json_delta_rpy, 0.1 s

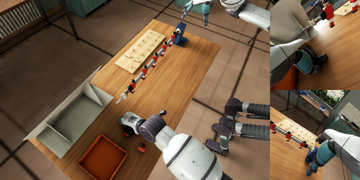R 689 -75 1064, 0 0 -100, 100 0 0, 119, tips 21 -14 152, 30 130 154, 6 130 155. L 667 629 822, 0 0 -100, -100 -1 0, 39, tips 22 -31 153, 30 -91 154, 6 -91 154. Camera 502 851 1619, 30 -45 -84, -82 -57 1

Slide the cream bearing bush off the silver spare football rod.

{"left": {"position": {"x": 0.0, "y": 0.0, "z": 0.9}, "grip": 0.37, "index": {"index_x": 0.0, "index_y": 1.6, "index_z": 0.0}, "middle": {"middle_x": 0.0, "middle_y": 1.5, "middle_z": 0.0}}}
